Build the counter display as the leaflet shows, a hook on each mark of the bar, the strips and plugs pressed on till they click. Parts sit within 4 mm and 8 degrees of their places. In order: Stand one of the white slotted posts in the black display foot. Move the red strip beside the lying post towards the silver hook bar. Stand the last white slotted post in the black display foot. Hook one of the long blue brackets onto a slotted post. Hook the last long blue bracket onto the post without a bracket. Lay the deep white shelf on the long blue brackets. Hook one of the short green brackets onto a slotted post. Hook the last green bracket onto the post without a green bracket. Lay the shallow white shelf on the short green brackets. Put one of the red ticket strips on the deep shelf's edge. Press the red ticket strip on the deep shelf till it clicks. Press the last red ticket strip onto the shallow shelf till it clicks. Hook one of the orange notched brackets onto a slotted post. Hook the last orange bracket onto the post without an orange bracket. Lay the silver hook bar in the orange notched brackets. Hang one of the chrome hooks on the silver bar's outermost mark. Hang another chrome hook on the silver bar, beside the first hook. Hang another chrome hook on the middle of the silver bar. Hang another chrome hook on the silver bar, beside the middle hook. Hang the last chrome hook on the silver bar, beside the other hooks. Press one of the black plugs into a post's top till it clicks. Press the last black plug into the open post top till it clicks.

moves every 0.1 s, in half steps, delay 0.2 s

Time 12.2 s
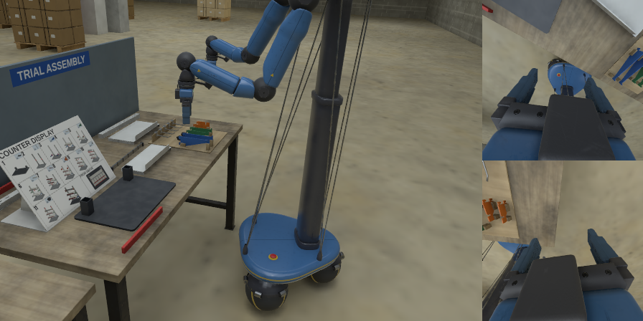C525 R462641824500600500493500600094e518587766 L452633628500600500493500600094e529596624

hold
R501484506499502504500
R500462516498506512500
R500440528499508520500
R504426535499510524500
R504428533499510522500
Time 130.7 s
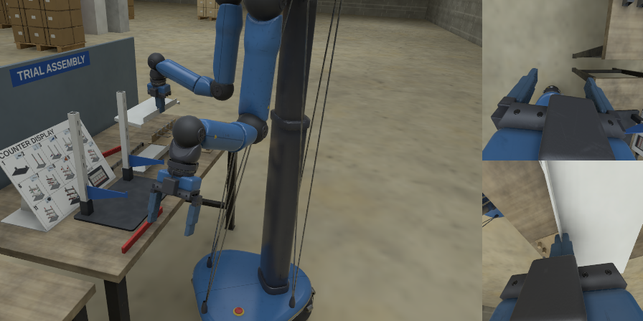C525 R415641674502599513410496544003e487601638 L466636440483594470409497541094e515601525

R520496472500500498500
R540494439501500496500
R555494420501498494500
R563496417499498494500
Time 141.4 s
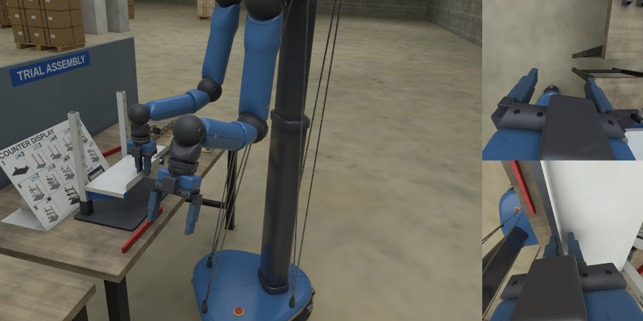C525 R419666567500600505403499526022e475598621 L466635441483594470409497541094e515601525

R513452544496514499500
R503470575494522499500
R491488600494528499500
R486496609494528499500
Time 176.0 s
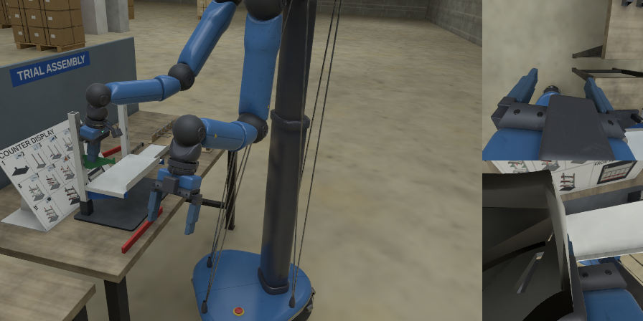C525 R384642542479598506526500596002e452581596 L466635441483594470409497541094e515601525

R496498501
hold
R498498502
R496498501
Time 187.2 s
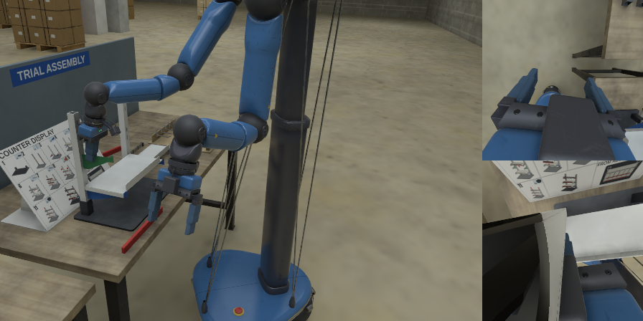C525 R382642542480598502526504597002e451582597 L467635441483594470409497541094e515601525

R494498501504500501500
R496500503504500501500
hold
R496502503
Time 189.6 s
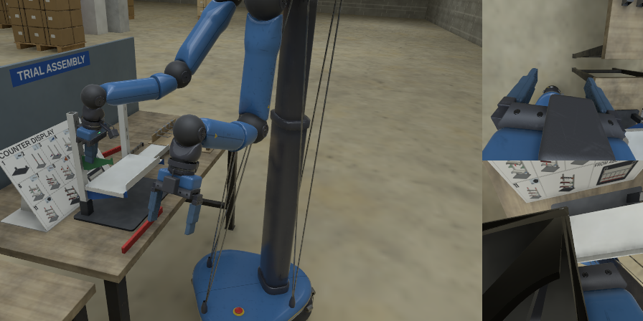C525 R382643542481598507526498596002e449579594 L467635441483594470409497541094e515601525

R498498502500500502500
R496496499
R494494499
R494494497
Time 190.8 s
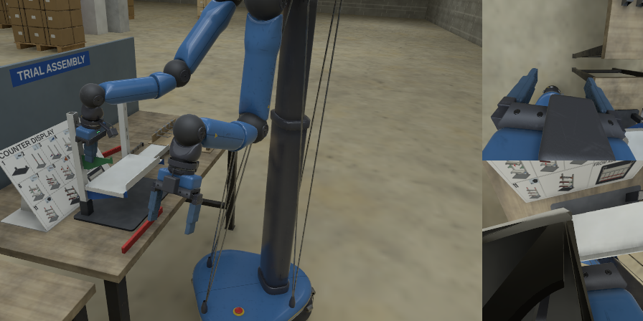C525 R382642542482598508527497596002e448578593 L467635441483594470409497541094e515601525

R495492495
R494494497
R494496499
R494498499
R496498501
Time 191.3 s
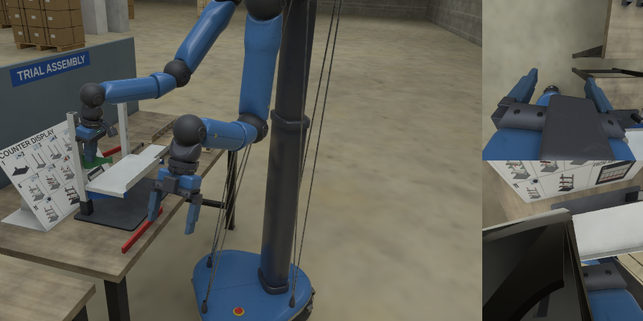C525 R382642542482598508527497596002e448578593 L466635441483594470409497541094e515601525

R496500501498498502500
hold
R496500501500500502500
hold
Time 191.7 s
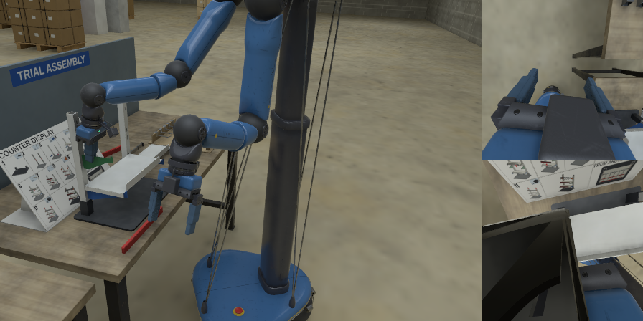C525 R382642542482598507526498597002e449579594 L467635441483594470409497541094e515601525

R496498501
R496496503
R496494503
R496494503
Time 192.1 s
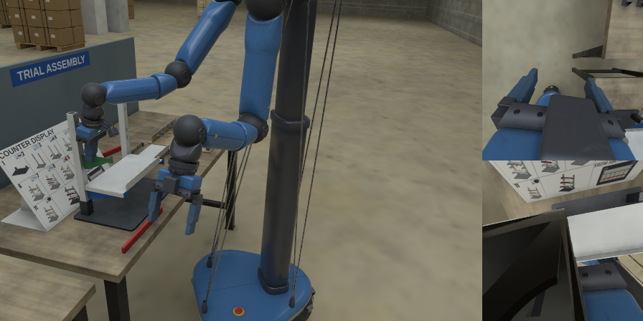C525 R382642542481598507526498597002e449579594 L467635441483594470409497541094e515601525

R495492505
R495490505
R495488505
R495488505
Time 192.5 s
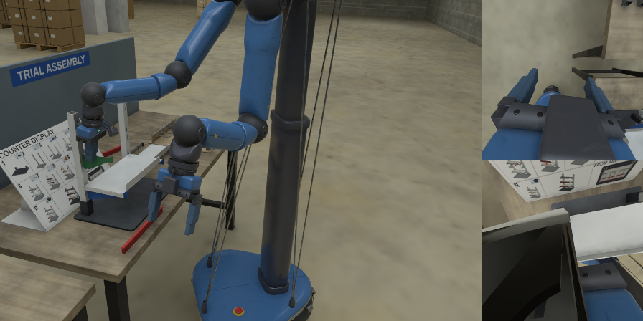C525 R382642542482598506526498597002e449579595 L466635441483594470409497541094e515601525

R496492503
R496496501499502504500
R494496501497502506500
hold
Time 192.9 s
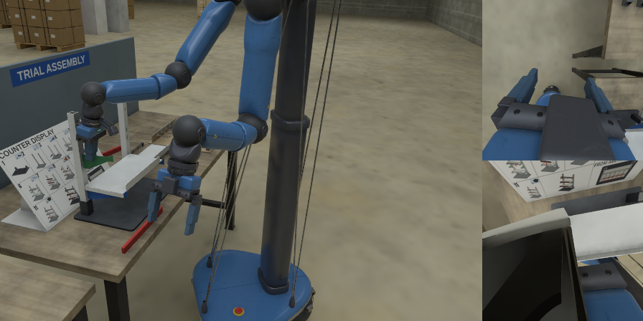C525 R382642542482598506526499597002e449579595 L466635440483594470409497541094e515601525

hold
R498500500499500504500
R496500499501500508500
hold
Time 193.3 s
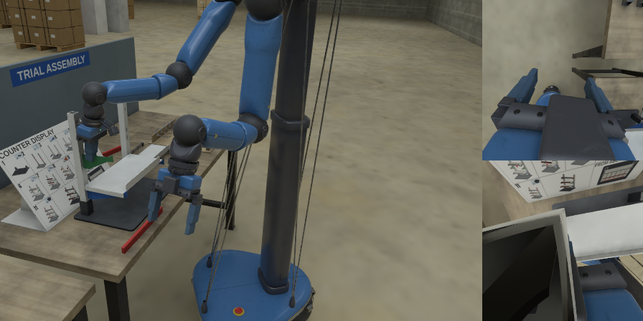C525 R382642542481598505526500596002e450580596 L467635441483594470409497541094e515601525

R494502501
R494504501
R496508501
R496508501500500502500
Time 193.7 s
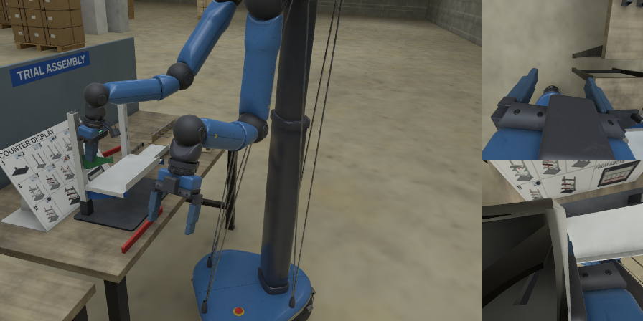C525 R382642542478597505526501597002e450580596 L467635441483594470409497541094e515601525

R496508501
R498506502
R500508500
hold
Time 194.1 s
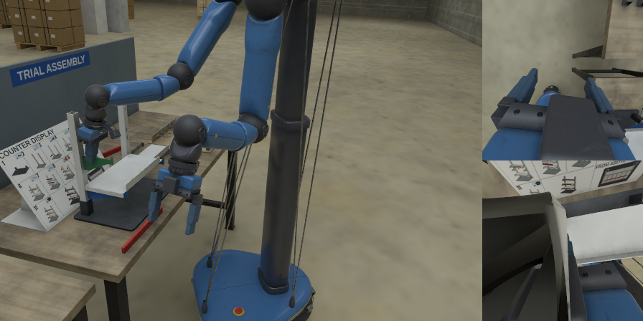C525 R382643542477597505526501596002e451581596 L467635441483594470409497541094e515601525

hold
hold
R500500502
hold
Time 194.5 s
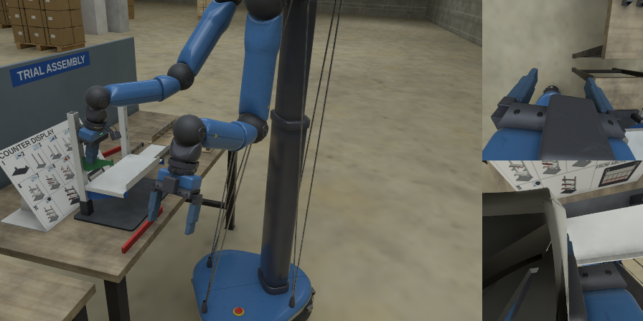C525 R382644542477597505526501596002e451581596 L466635441483594470409497541094e515601525

hold
R500500500500500500522
hold
hold
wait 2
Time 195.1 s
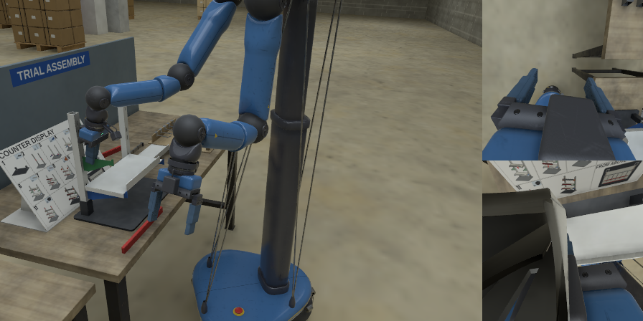C525 R382644542477597506526501597002e451581596 L467635441483594470409497541094e515601525

R500500500
R502496500
R508480499
R516460498
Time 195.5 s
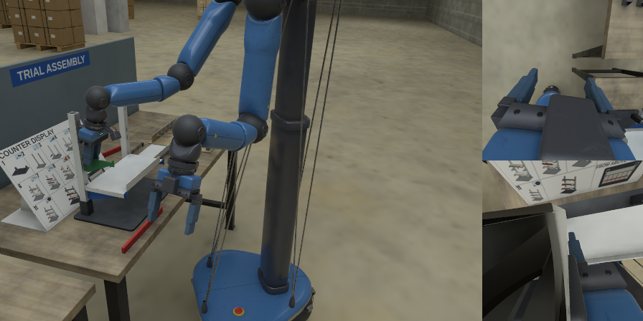C525 R382644542477597505526501597024e451581596 L466635441483594470409497541094e515601525

R530446500500500498500
R541444511
R540464547501498494500
R537490585501496492500
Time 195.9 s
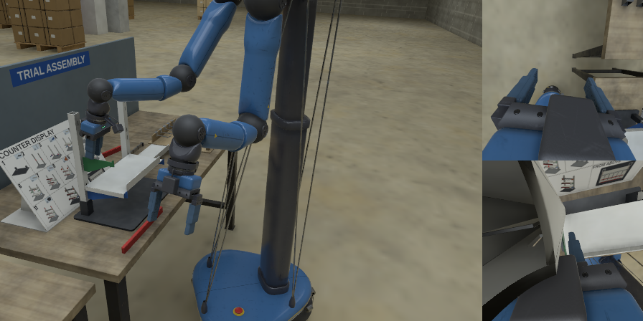C525 R386636542477597505526501597024e454583597 L466635441483594470409497541094e515601525

R535504605501496492500
R532506609
R531506607
R531506605500498498500
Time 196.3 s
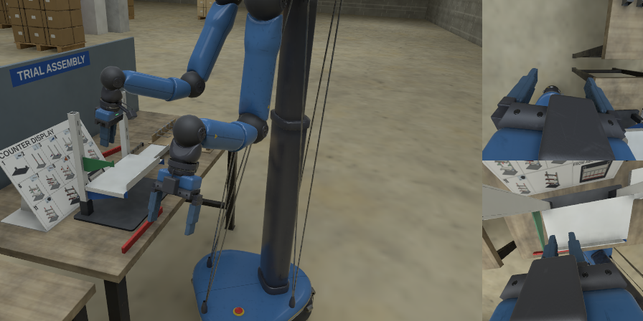C525 R394632557481598505524500597024e461591608 L466635441483594470409497541094e515601525

R529506605
R529506606
R527506608500500500500
R524508610500500502500
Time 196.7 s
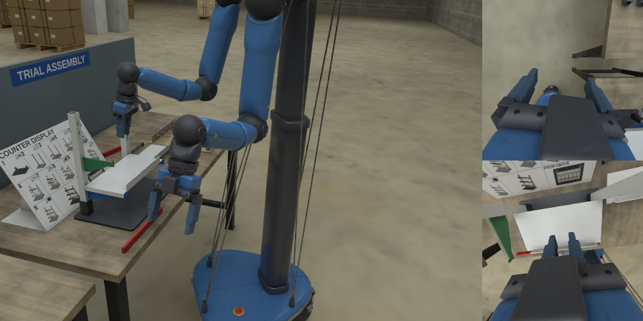C525 R400633580482598504523500597024e472598623 L466635441483594470409497541094e515601525

R523508608500500502500
R521506607500498502500
R519504607
R517506605500500502500
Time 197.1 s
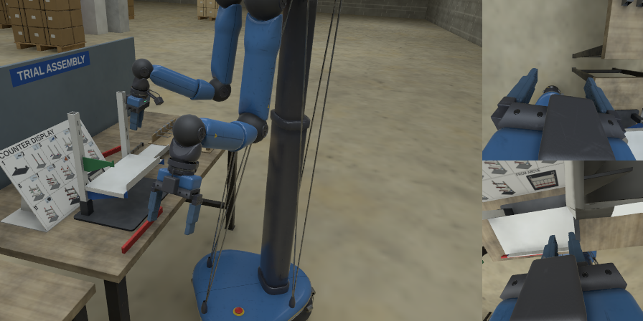C525 R406634604482598503522502598024e486601634 L466635441483594470409497541094e515601525

R515508607499500504500
R514510609501500504500
R516510609501500504500
R517510607501500504500
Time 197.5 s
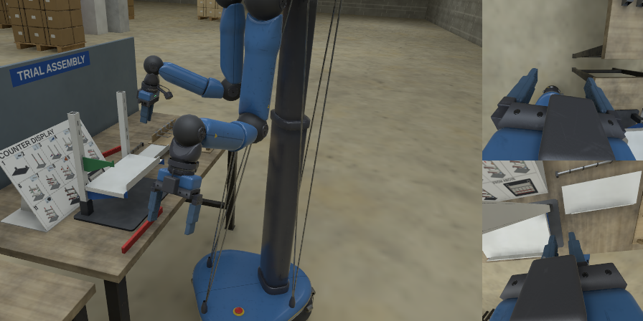C525 R410635627480598501521503598024e497601638 L466635441483594470409497541094e515601525

R514510609501500504500
R514510609501500504500
R512510608501500504500
R510512612501500504500
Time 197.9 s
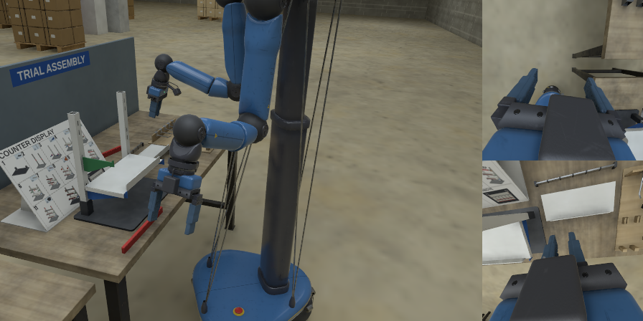C525 R413637651477597501521504598024e503600635 L467635441483594470409497541094e515601525

R510514612501500504500
R510514610501500504500
R508516610501502504500
R506518608501502504500
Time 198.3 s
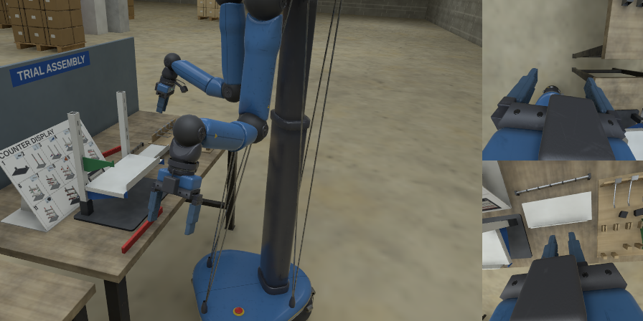C525 R416640674473596500520505598024e498601633 L466635441483594470409497541094e515601525

R508520608501502504500
R512520608503500506500
R516524609503500506500
R521532607503502504500
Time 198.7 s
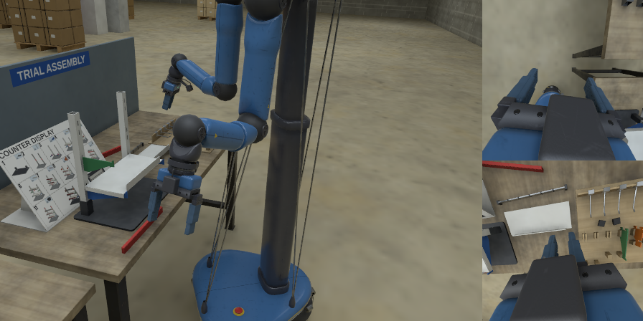C525 R418644698470595500520506598024e489601639 L466635441483594470409497541094e515601525

R530538599504504502500
R541544590504504502500
R555550578504504502500
R569554563506504501500
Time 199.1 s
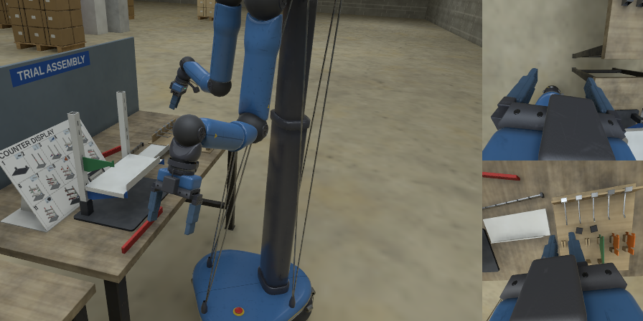C525 R423650720466594502521505598024e483600650 L466635441483594470409497541094e515601525

R579558544506504499500
R583558527504504497500
R571548513
R554532505502502496500
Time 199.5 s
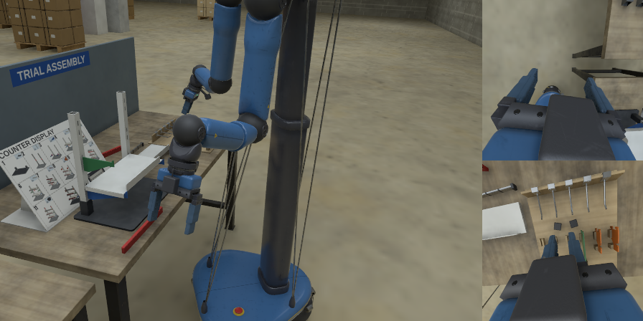C525 R437662734465594505523503597024e484599655 L466635441483594470409497541094e515601525

R530516502
R510506499
hold
hold
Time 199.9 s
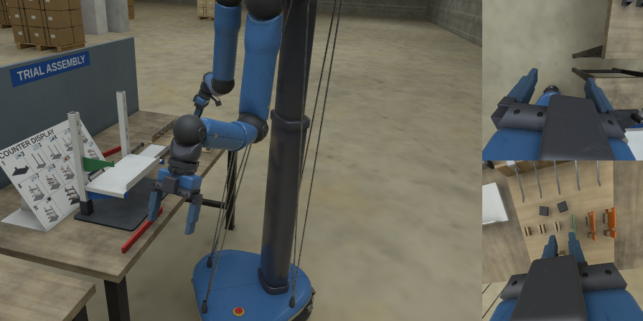C525 R449670736467594507525501597024e487599655 L467635441483594470409497541094e515601525

R502522516
R502542531502500498500
R502548533502502498500
R503546527
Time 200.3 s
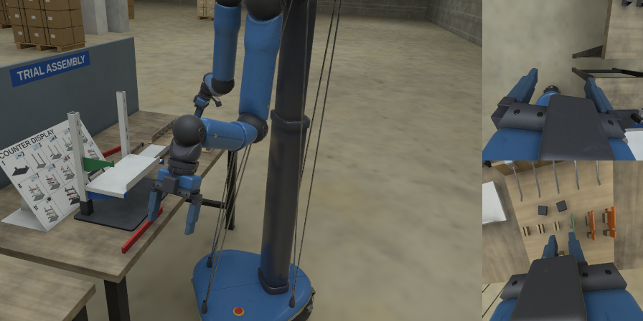C525 R449672737467594507525501597024e486599656 L466635441483594470409497541094e515601525

R500540516
R499534506
R498532502
R498530500
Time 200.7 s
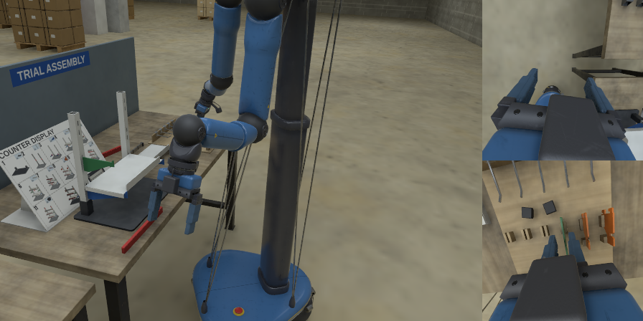C525 R449682743468594508525500597024e485597665 L466635441483594470409497541094e515601525

R500516500
hold
R500500500
hold
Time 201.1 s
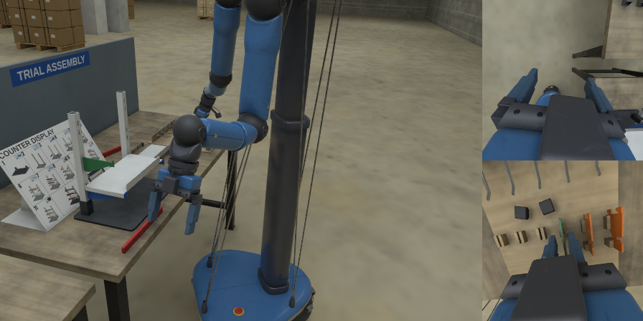C525 R449688743468594508525500597024e484595668 L466635441483594470409497541094e515601525

R500500500500500500476
hold
hold
hold
hold
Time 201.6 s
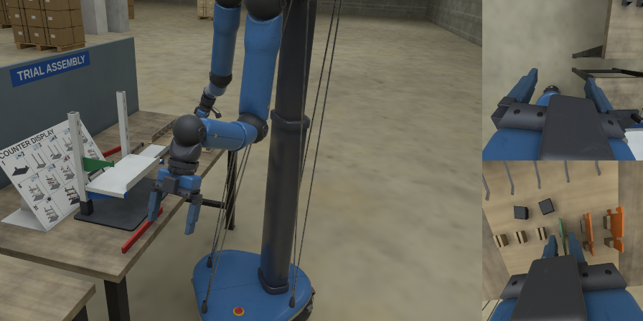C525 R449688743468594509525500597024e484595668 L466635441483594470409497541094e515601525

hold
hold
hold
R498476500
R496448499
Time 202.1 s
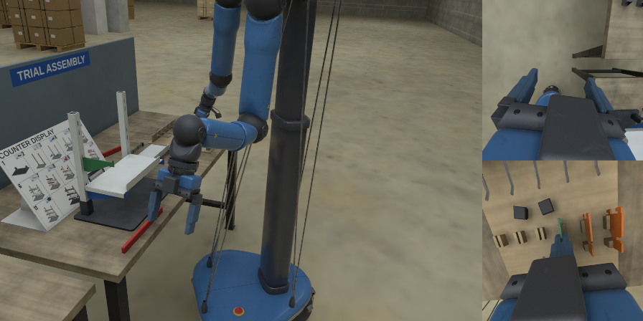C525 R449688743468594509525500597002e484595668 L466635441483594470409497541094e515601525

R489426495
R476418485498498498500
R450440465496498498500
R428470448495498495500
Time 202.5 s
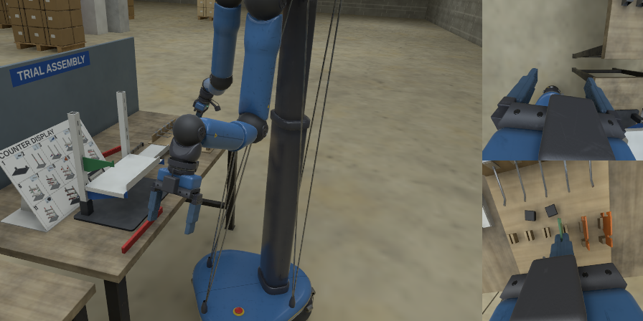C525 R447676742469595509525500597002e485597663 L466635441483594470409497541094e515601525

R419486437495496495500
R420490431497496496500
R423488424497498496500
R428484418499498496500
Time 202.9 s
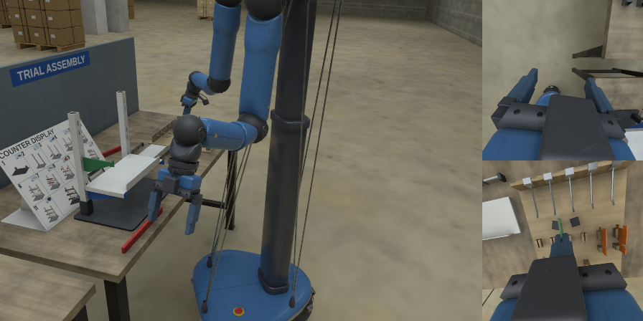C525 R432669730472596505523502597002e482599657 L466635441483594470409497541094e515601525

R436482415499498496500
R443482410499498496500
R445482408
R449486407498498498500
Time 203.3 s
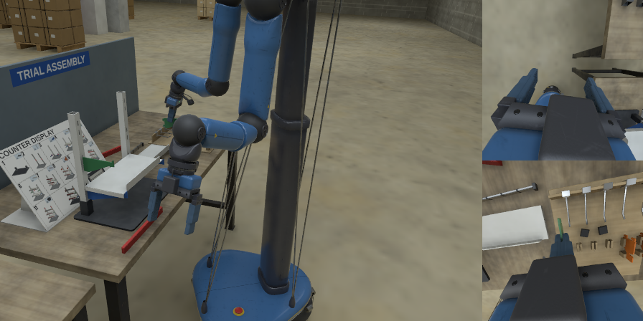C525 R415665710477597504522501598002e482600647 L466635441483594470409497541094e515601525

R458486404499498496500
R466482401500500498500
R472480400502500498500
R474478400
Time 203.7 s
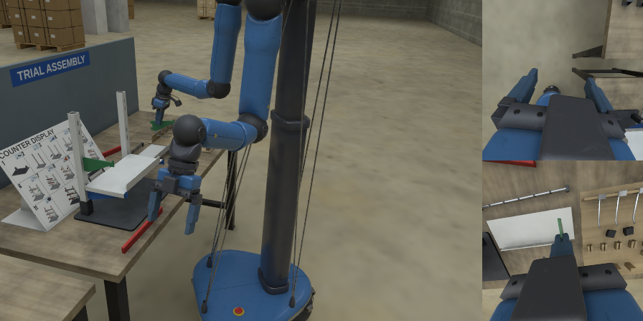C525 R406663691479598504521501598002e483601643 L466635441483594470409497541094e515601525

R479478398502500500500
R487476398
R497476397502500502500
R503474396501502504500
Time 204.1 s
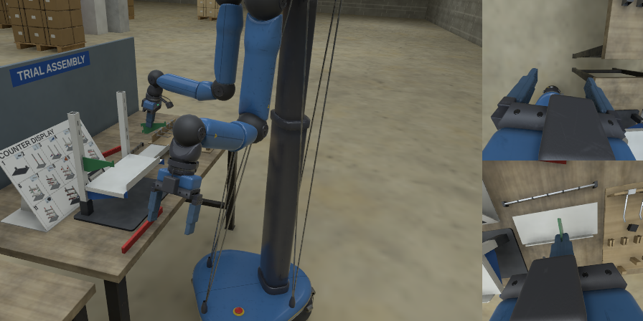C525 R401658669480598507522498598002e488601638 L466635441483594470409497541094e515601525

R513472395501502504500
R519468396501502504500
R525468400499502506500
R528470405499502508500
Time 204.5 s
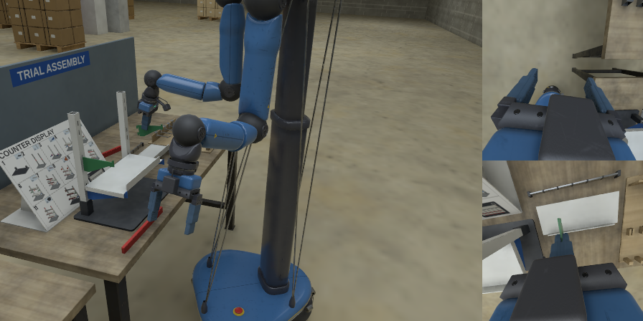C525 R403651643477597510524496597002e497601637 L466635441483594470409497541094e515601525

R534466408499502508500
R539462412497502508500
R539468430495502507500
R530476451497502506500
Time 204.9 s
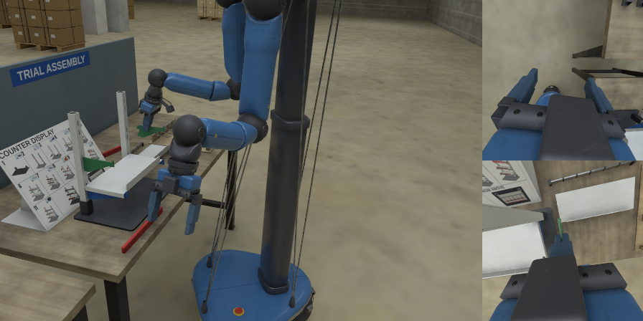C525 R410644625471595510525497597002e502601640 L466635441483594470409497541094e515601525

R515486474
R503496490498500500500
R500500500
hold
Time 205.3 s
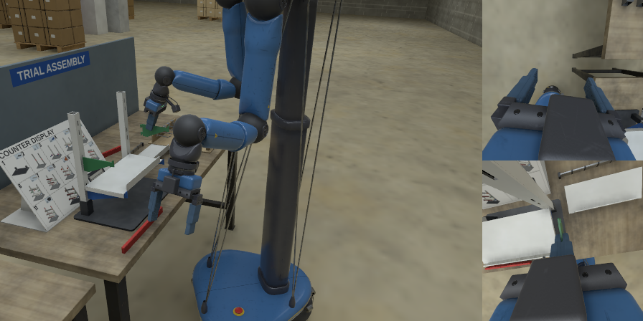C525 R415640615468594509527500596002e505600644 L467635441483594470409497541094e515601525

R496500498
R484504486500496500500
R469506472500492500500
R462508465500492500500
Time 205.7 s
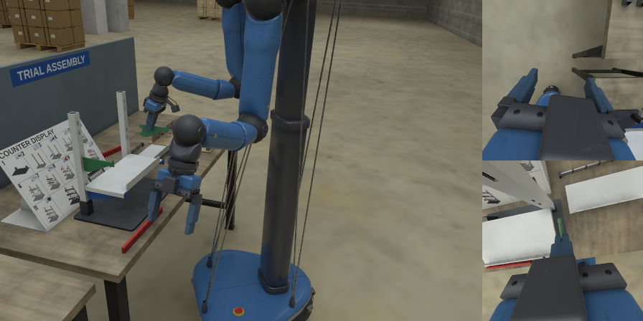C525 R414640615469595508526500596002e505600643 L466635441483594470409497541094e515601525

R460508467500492498500
R466504482
R472498494500498500500
R481498504
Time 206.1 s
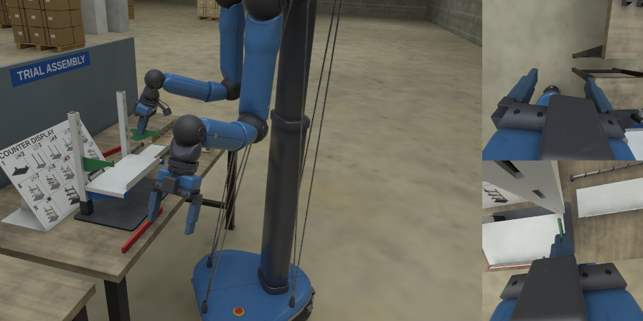C525 R405642608469595507520500598002e494601639 L466635441483594470409497541094e515601525

R487498504
R492498503
R492498503
R493498505500500502500
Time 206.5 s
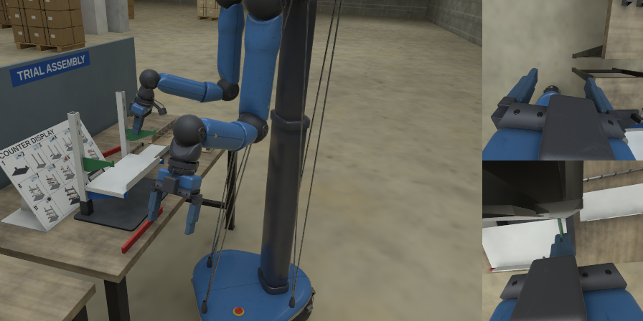C525 R403642608469595507520500598002e492601637 L467635441483594470409497541094e515601525

hold
R493498507
R495498507
R495498507
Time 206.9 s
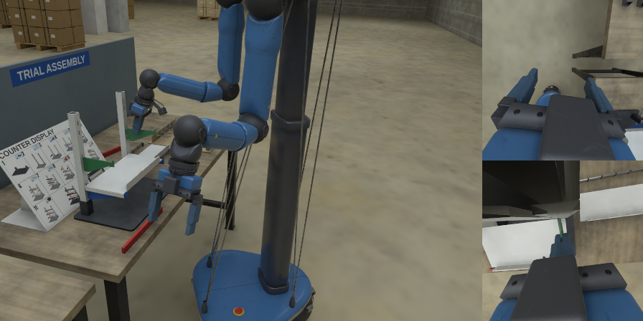C525 R403642609469595506519500598002e492601638 L467635440483594470409497541094e515601525

R493498507
R493498507
R493500507
R493500507
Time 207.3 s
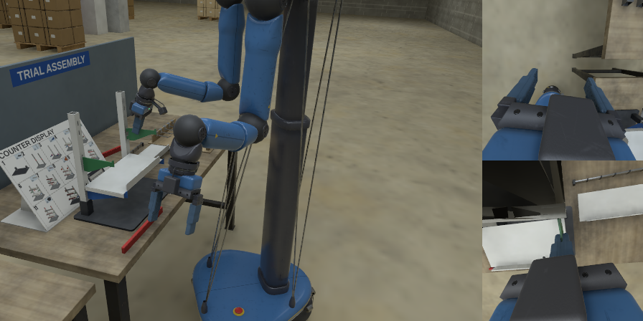C525 R403642609469595506519500598002e493601638 L467635441483594470409497541094e515601525

R495500507
R496502503500506500500
R496500499500510500500
R496500498500510500500
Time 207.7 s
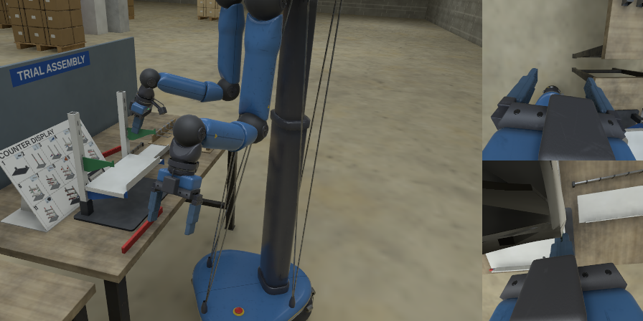C525 R402642610468595506520500598002e493601638 L466635441483594470409497541094e515601525

R496498498500508500500
R496498498
hold
hold
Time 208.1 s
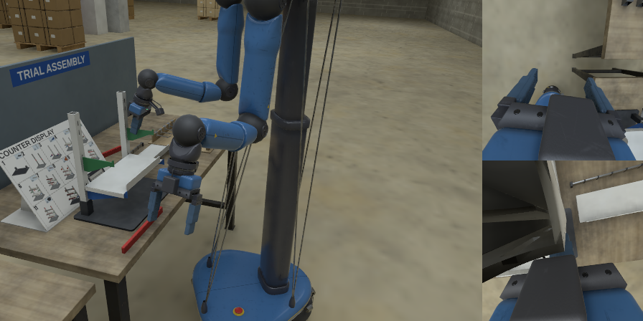C525 R401642610469595508526500596002e491601637 L466635441483594470409497541094e515601525

R496500501
R494500501
R494502501
R494504501
R494508501
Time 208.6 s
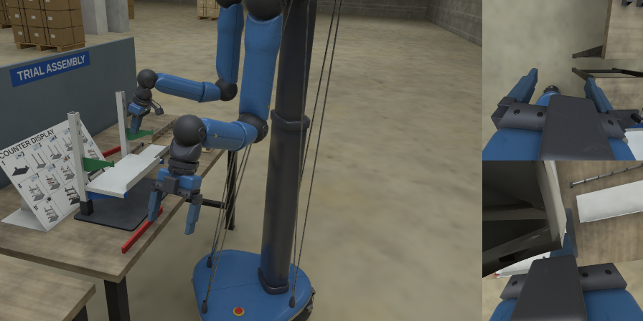C525 R401642610469595508526500596002e490601637 L467635441483594470409497541094e515601525

R494510501
R496508501
R496508501
R498508502
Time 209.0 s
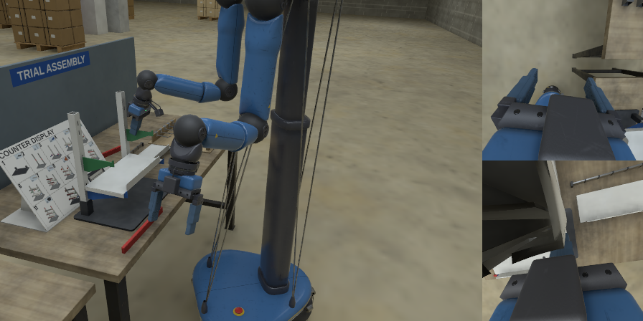C525 R401644609469595508526500596002e490601637 L467635441483594470409497541094e515601525

hold
hold
R498500500
hold
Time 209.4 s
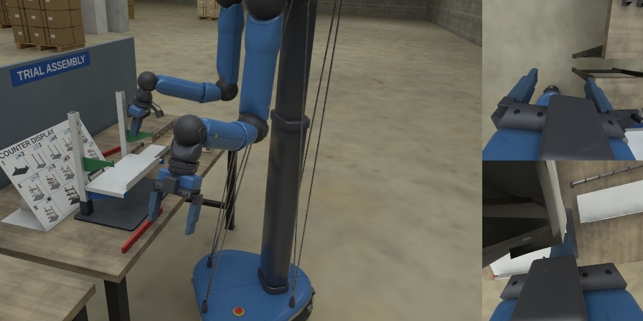C525 R401644609469595508526500597002e491601637 L467635441483594470409497541094e515601525

hold
hold
R498500502500500500522
hold
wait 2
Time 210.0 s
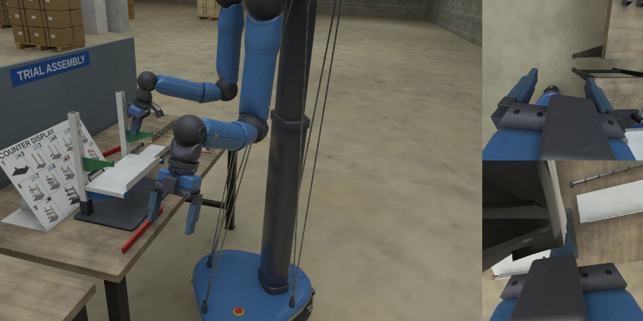C525 R401644609469595508526500596002e491601637 L467635441483594470409497541094e515601525

hold
hold
R506494499
R513476496
